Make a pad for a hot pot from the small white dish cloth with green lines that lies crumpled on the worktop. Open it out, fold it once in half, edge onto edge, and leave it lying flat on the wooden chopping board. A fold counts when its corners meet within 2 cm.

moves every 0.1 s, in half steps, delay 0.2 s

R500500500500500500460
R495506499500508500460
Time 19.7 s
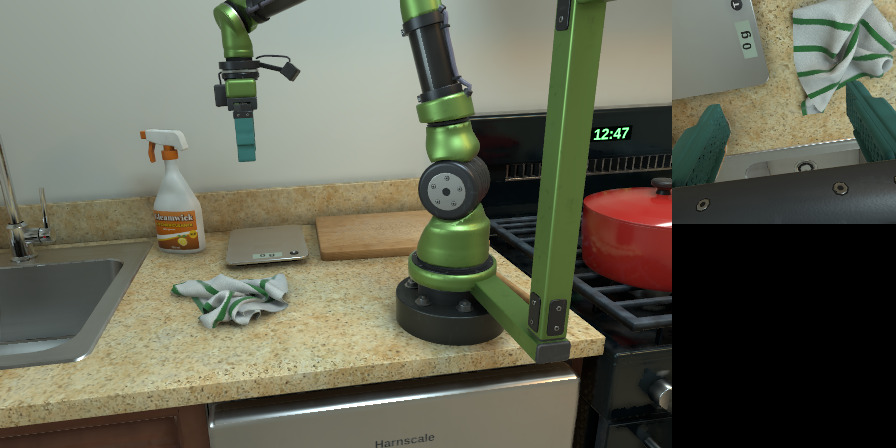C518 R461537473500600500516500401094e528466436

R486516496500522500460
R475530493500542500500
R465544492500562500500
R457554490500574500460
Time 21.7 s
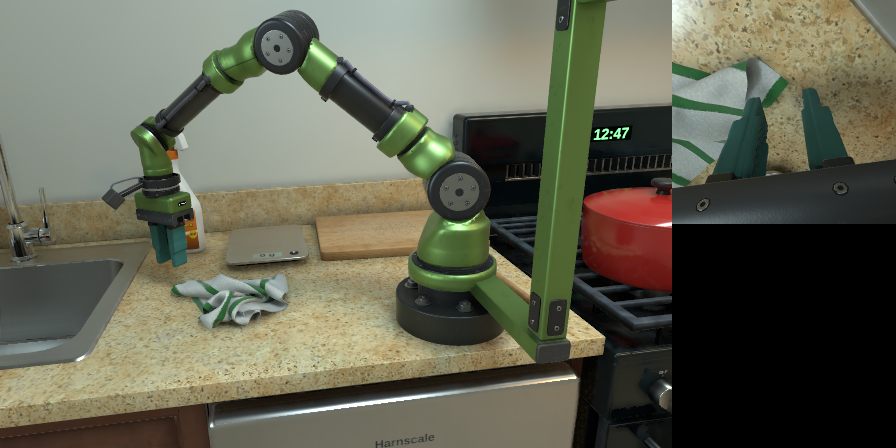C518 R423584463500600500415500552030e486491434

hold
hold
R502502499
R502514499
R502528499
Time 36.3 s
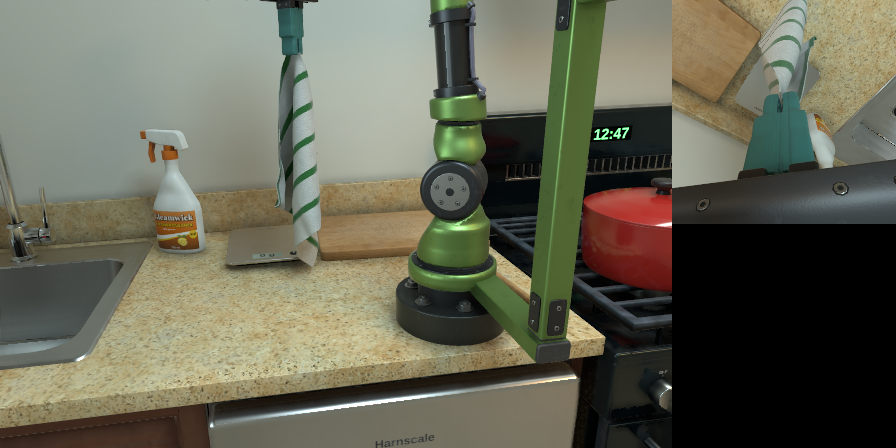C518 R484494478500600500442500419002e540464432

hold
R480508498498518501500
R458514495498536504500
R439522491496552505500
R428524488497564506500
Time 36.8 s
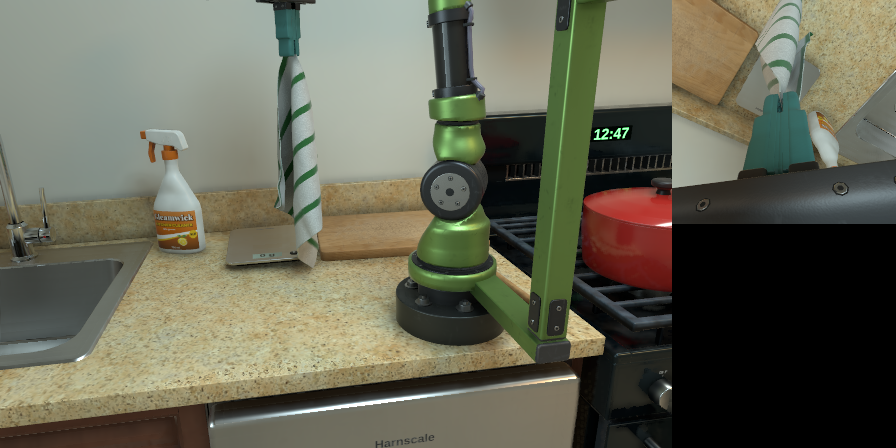C518 R481496477499600499435499424002e540464432

R421526488495570507500
R421528491496572509500
R421528491496572509500
R422526490496572509500
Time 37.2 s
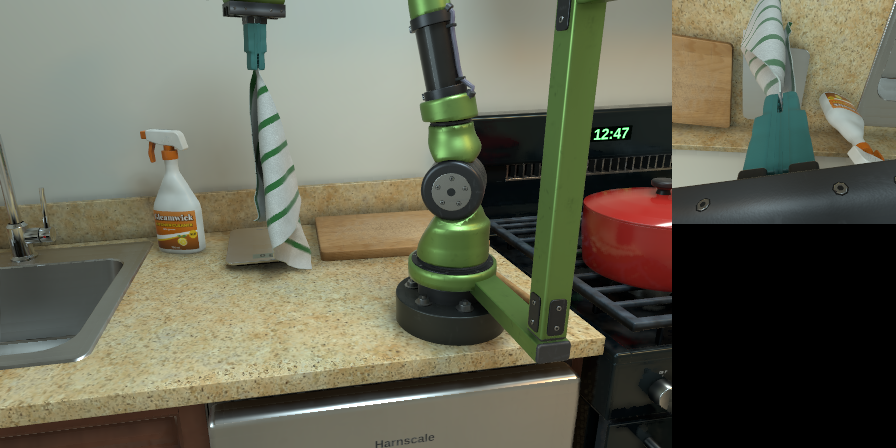C518 R465501475494600498408494462002e532465434

R422526490496572509500
R423528491495572507500
R421528491495572507500
R422528490496572509500
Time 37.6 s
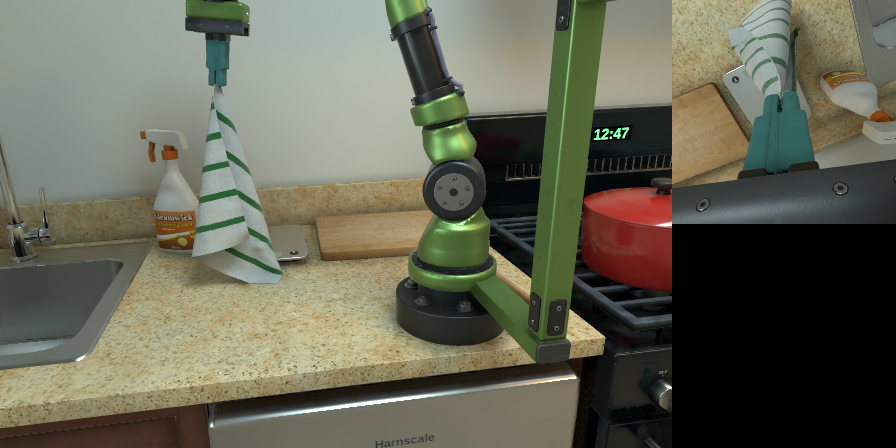C518 R449507473488599500402488514002e523467435

R429530486496574509500
R434536478495574507500
R441546467495558503500
R451554452495540496500
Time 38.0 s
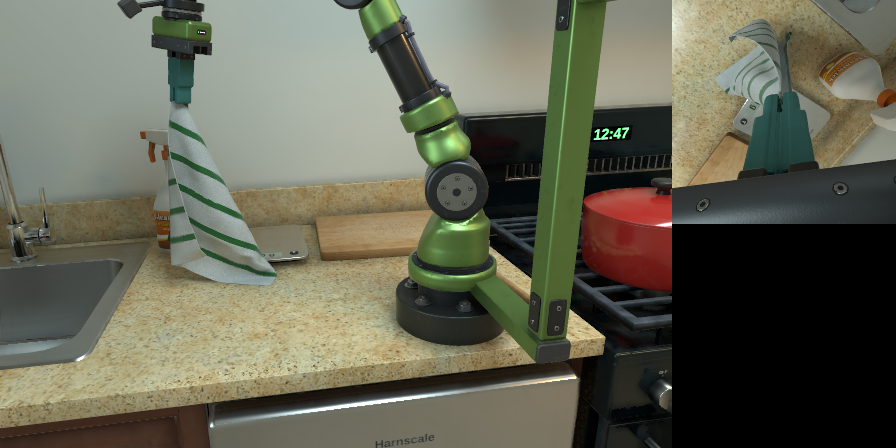C518 R433513470484599504423485562002e512471435

R466562441495526491500
R477566432494516490500
R487568429493512488500e479512484
R490568427495512487500
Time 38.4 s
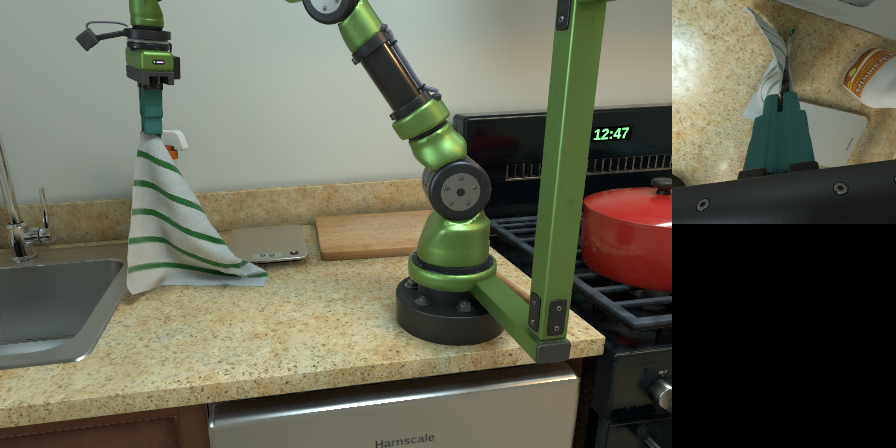C518 R423526459489599505443489581002e504476431

R493570428495512487500
R496570426491512489500
R500572424483516494500
R502576420475518501500
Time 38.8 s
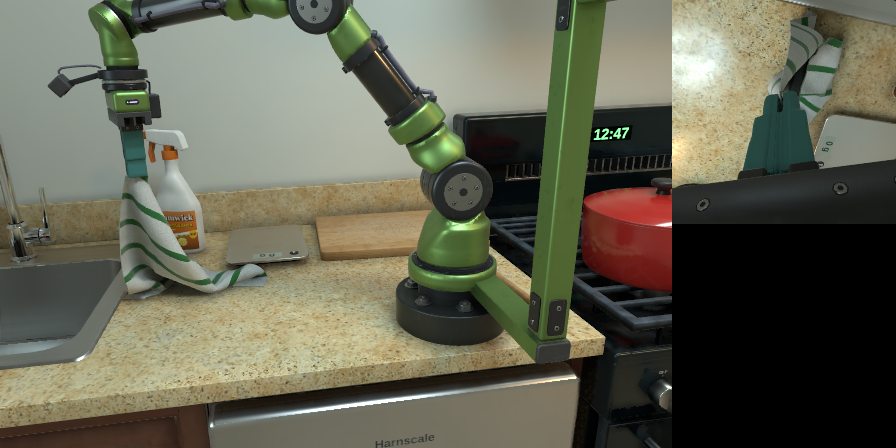C518 R421540444498600501449498586002e499479427

R506578418471518503500
R509576421470518501500
R511576420470518501500
R512578421470520501500
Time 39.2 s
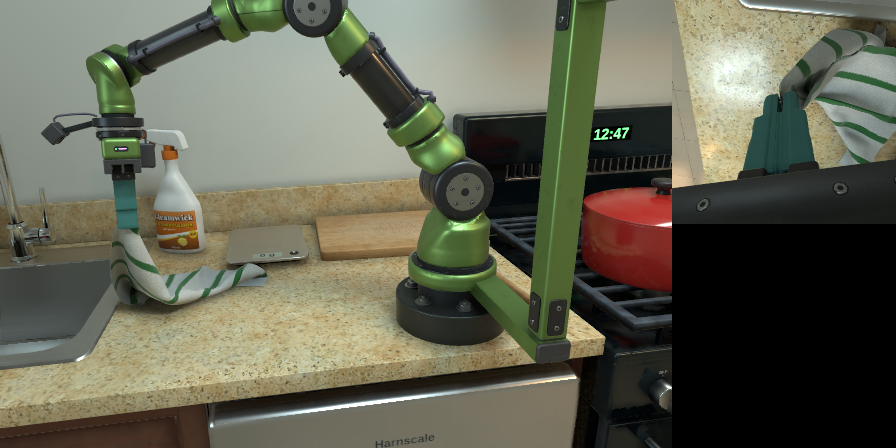C518 R422559425498598481462517591002e497480424

R511578420470520501500
R510576422471518503500
R509570428471518503500
R508564438476516502500
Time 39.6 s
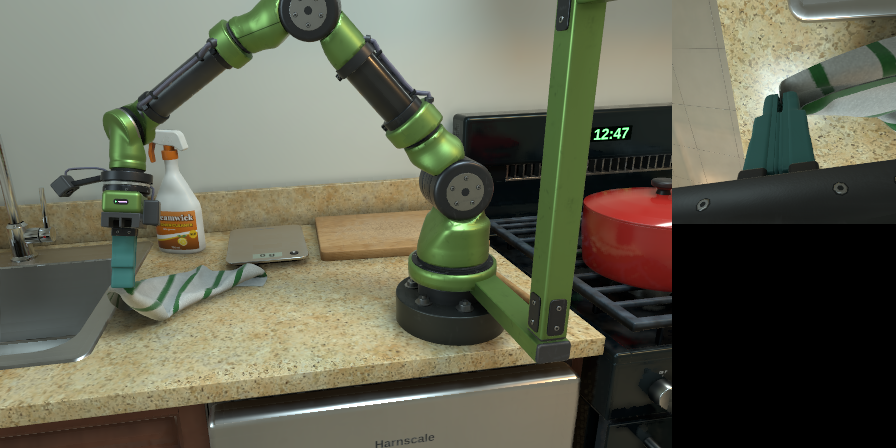C518 R425574410494593463474534590002e496481423

R506556450487510501500
R504548463
R504540472498500501500
R503532477
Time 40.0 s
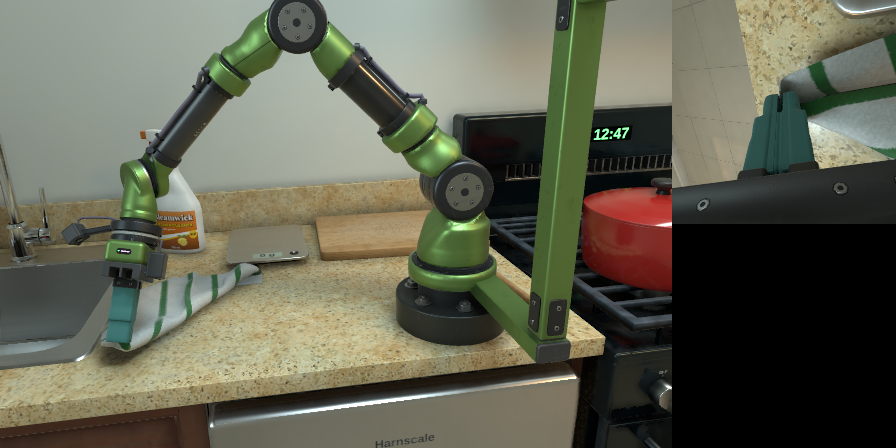C518 R426587397489587452482546587002e491485423

R502518487
hold
R500500500
hold
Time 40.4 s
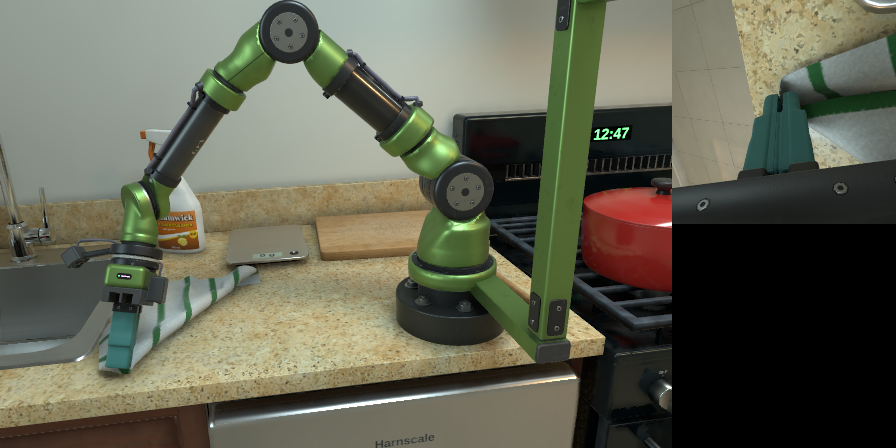C518 R427593394489587451481546587002e489488421

R500500500500500500526
hold
hold
hold
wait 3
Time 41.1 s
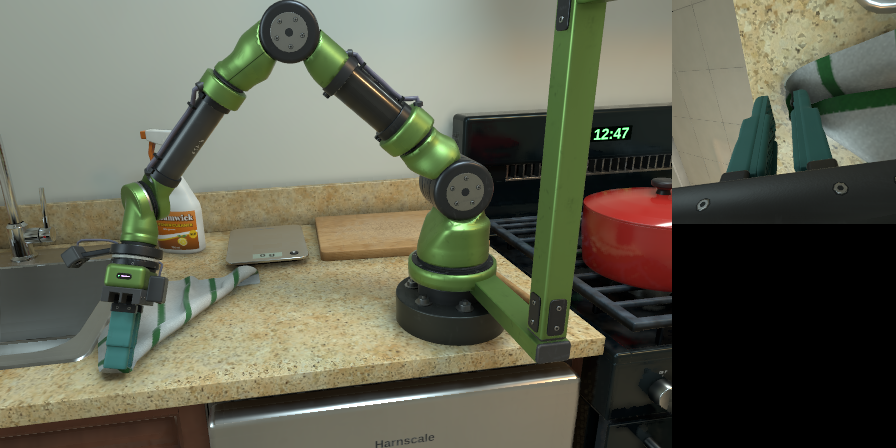C518 R427592393489586451481547586024e489488421

hold
R500504504
R503488512
R505470520
R504452530501496502500
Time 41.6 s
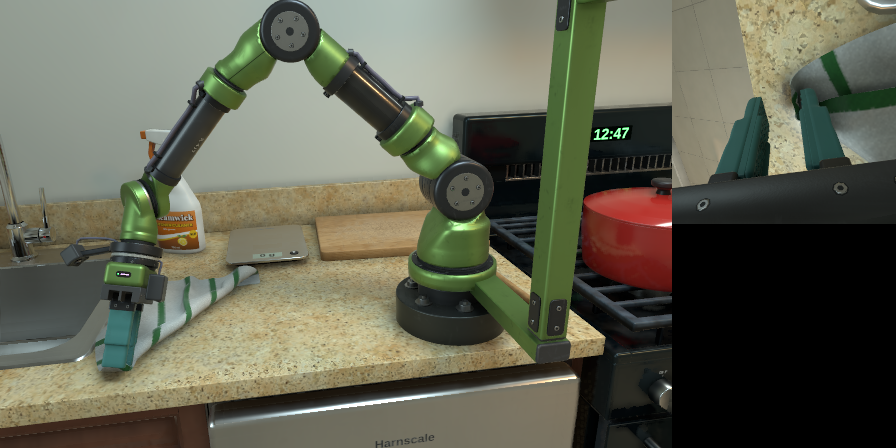C518 R427592394489587451481546587028e489488421

R500450539504486502500
R492466551510462506500
R486488559516440512500
R482502564518428515500e473524529
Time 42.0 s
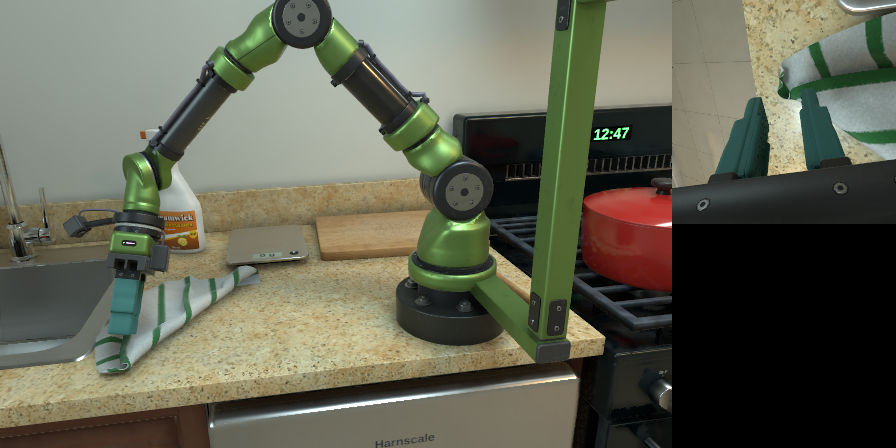C518 R427582401491587452474544586028e493484423

R479504568519426517500
R477504569519426517500
R477502569519426517500
R476502570521426516500
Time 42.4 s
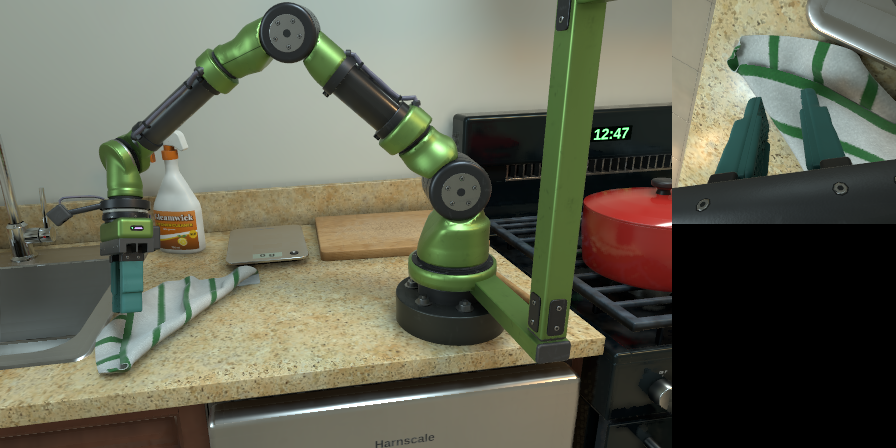C518 R423582415503593463429528565028e488488429

R476504570521426516500
R474504571519426517500
R473502569519426517500
R473502569518428515500
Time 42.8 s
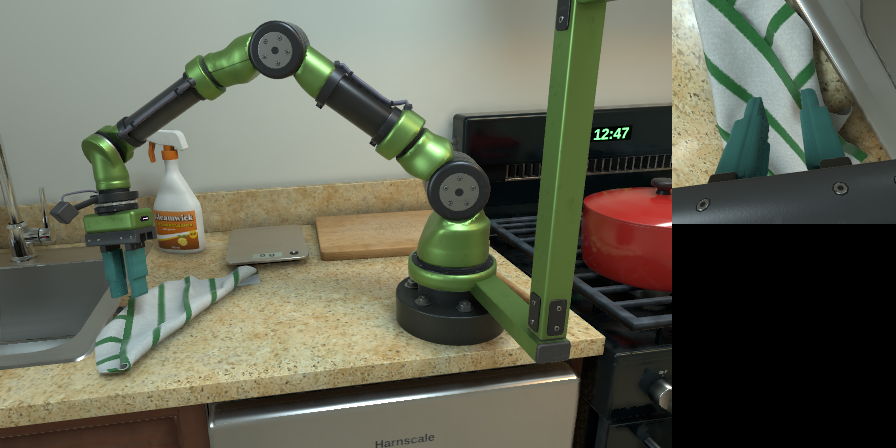C518 R417583432507598483401510513028e483494433

R474502563518432515500
R478502550514446513500
R484500532509464508500
R494500517506482503500
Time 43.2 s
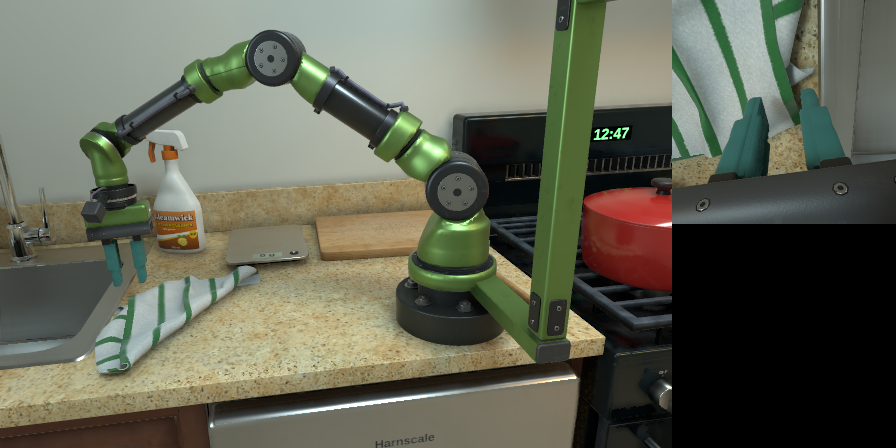C518 R412583445502600497406501466028e482496436

hold
R500500500500500500500
hold
R500502500
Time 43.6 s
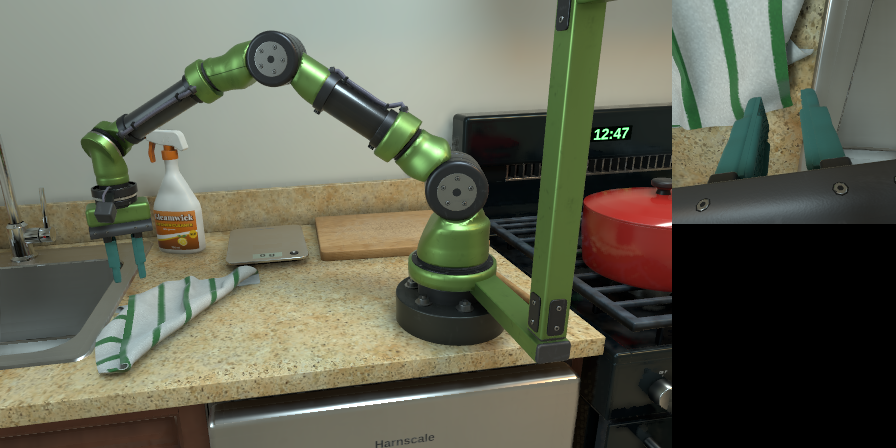C518 R411583447500600500409500459028e482496437

R500516500
R500530500
R499542503
R499546503
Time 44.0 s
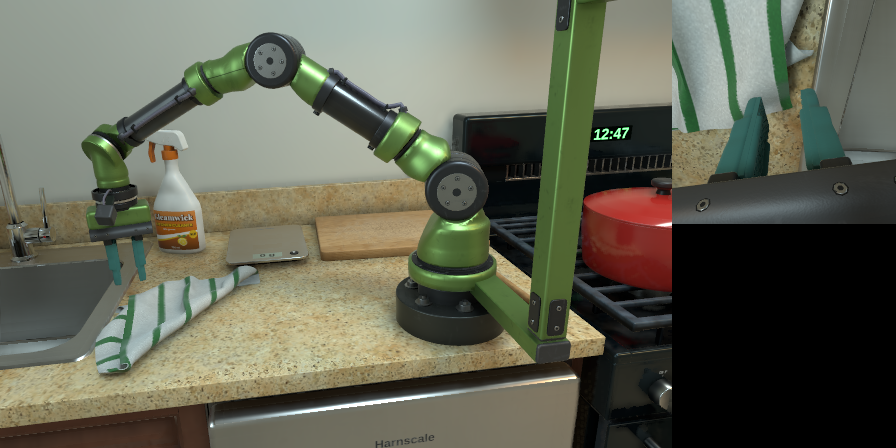C518 R411585447500600500409500459028e482497437

R499542503
R500532500
R500518500
hold
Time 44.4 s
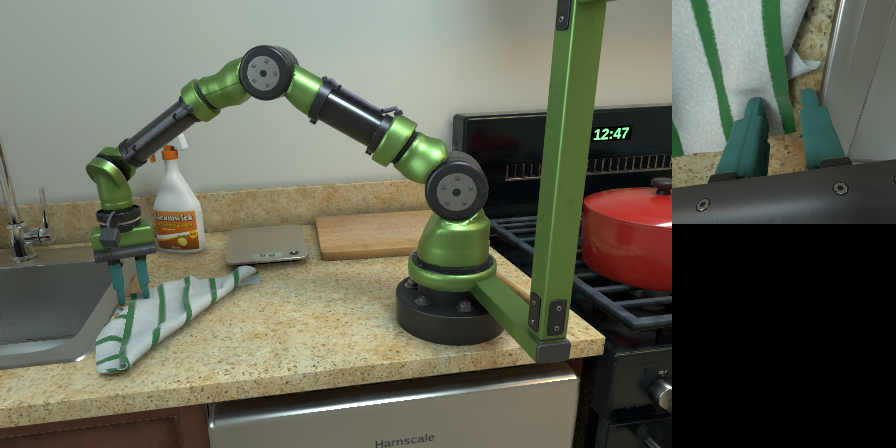C518 R411594448500600500409500459028e479501437

hold
R500506500500500500495
hold
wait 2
R502506499501500502495
